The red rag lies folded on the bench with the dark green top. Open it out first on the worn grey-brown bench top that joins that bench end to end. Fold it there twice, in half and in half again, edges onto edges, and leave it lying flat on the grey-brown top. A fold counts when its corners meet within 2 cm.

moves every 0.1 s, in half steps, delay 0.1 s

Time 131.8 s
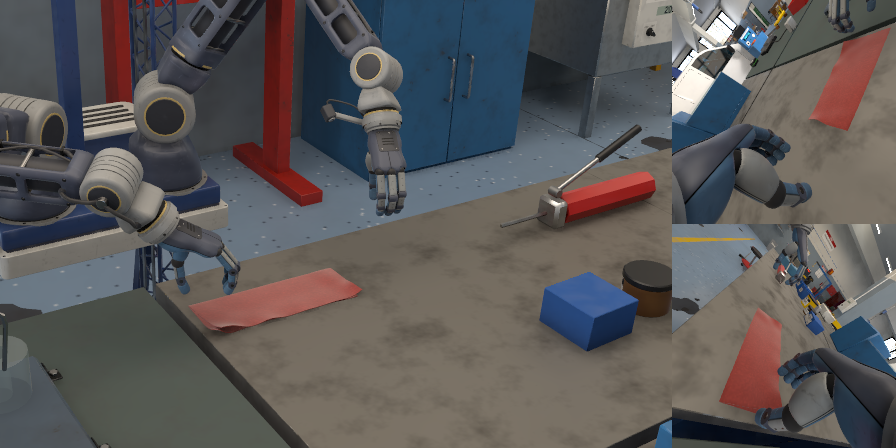C528 R462692567512599504597487521047t512509605i518569605m503569605r490570602e353652577 L529681623500600500480500598044t512489604i518432605m503433605r490432602e477597702

R499508494500464496500 L524498520500514500500
R498510496501464494500 L524500520500514500500
R498510496501466494500 L522500520498514500500
R498506498500472496500 L519500516498512500500
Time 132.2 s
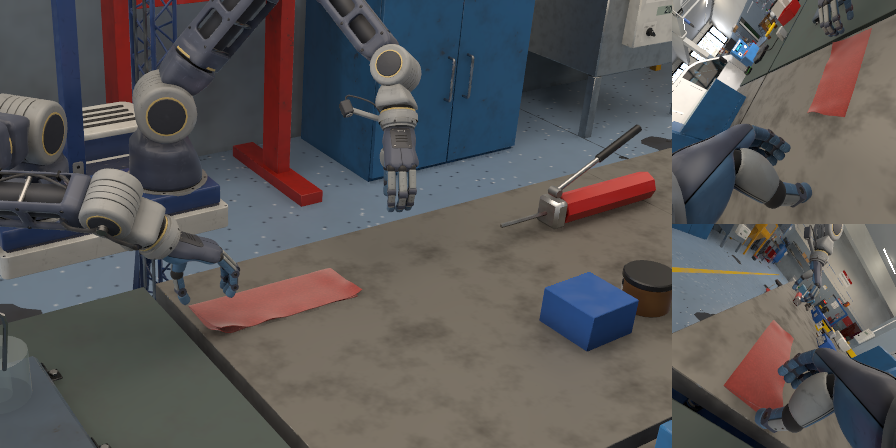C528 R462694566514599508587484546048t512509605i518570605m503570605r490570602e358662574 L534681627500600500490500600044t512489604i518432605m503433605r490432602e483601706

R498504498500480496500 L513502511500508500500
R498502500500488498500 L505500507
L502498504
hold
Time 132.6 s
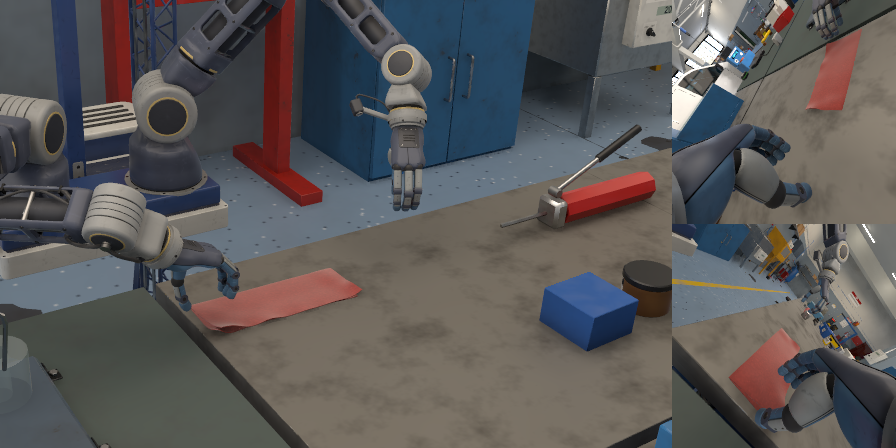C528 R462695565515598510582482555048t512509605i518570605m503570605r490570602e361665573 L536681628500600500494500600044t512489604i518432605m503433605r490432602e484603707

hold
R502518502t500499500r500501500
R502536502
R502536502
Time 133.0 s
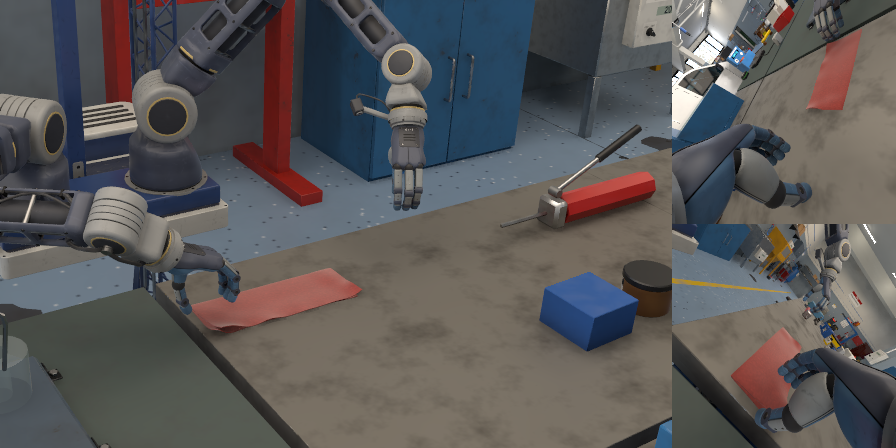C528 R462699565515598510582482554048t512509605i518570605m503570605r490570602e361667573 L536681628500600500494500600044t512489604i518432605m503433605r490432602e484603707

R500526502500502498500e500524498
R498522502
R496520502t500504500i500496500m500496500r500496500
R494510499502500498500t500505500i500497500m500499500
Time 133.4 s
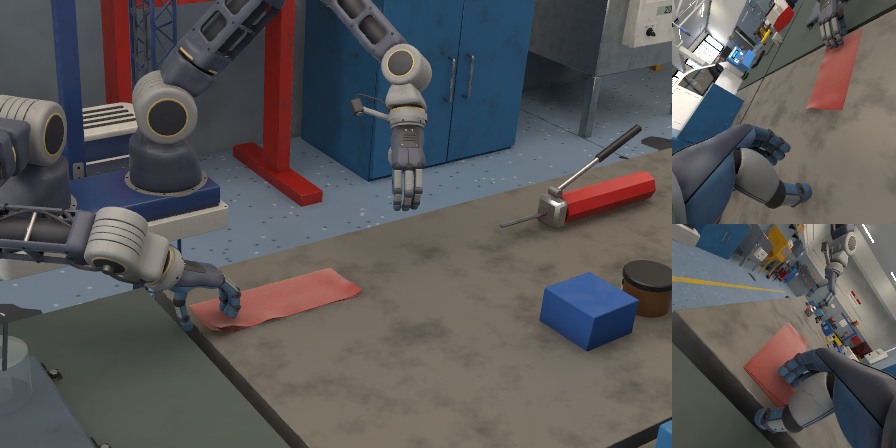C528 R462705565516598510582482554048t512509605i518569605m503569605r490570602e360671573 L536681628500600500494500600044t512489604i518432605m503433605r490432602e484603707

R492502497505500494500t500504500i500496500m500496500r500496500
R490502495505500492500t500504500i500495500m500495500r500495500
R490502495505500492500t500504500m500490500r500495500
R488500495507500491500t500504500i500495500m500495500r500495500
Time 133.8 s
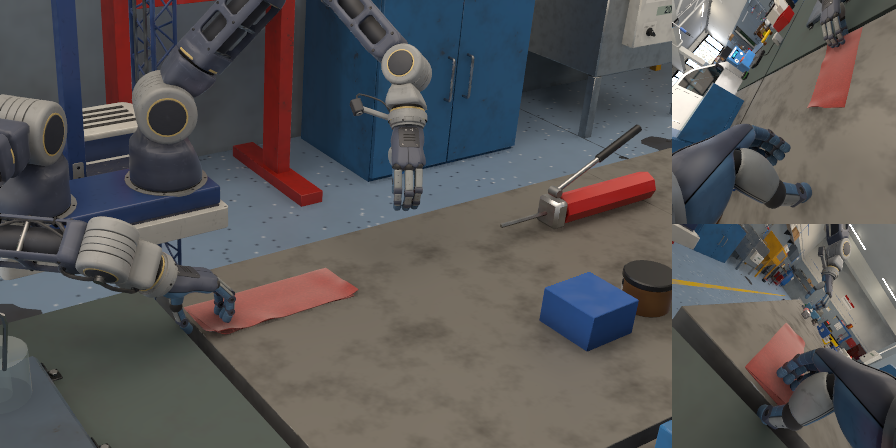C528 R461705565521597513581475553038t513515605i518564605m503565605r490564602e358674573 L536681628500600500494500600044t512489604i518432605m503433605r490432602e484603707

R489500493507500489500t500509500i500495500m500491500r500495500
R489500493507500491500t500504500i500495500m500495500r500495500
R488500495505500492500t500508500i500490500m500490500r500495500
R490498497503500494500t500504500i500495500m500495500r500495500
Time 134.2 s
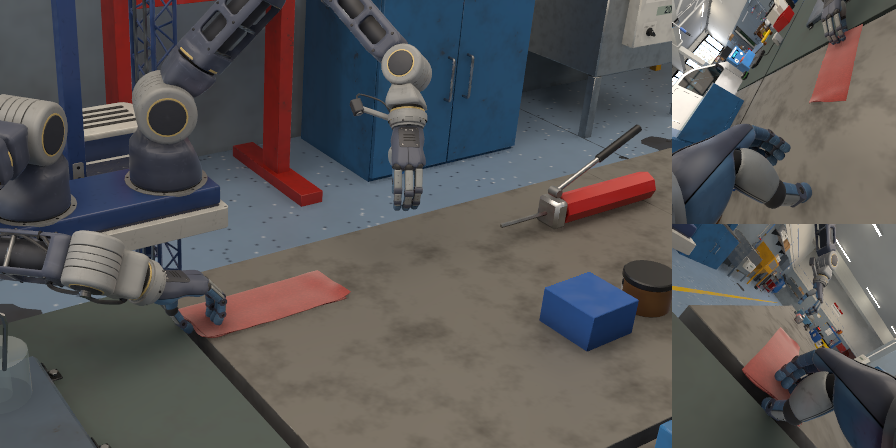C528 R459705563528594518579467552021t513524604i518557605m503558605r490558602e355679574 L536681628500600500494500600044t512489604i518432605m503433605r490432602e484603707

R490498497t500503500i500494500m500495500r500495500
R490498495t500504500i500494500m500495500r500495500
R490496495t500504500m500495500r500495500
Rt500504500i500494500m500494500r500495500
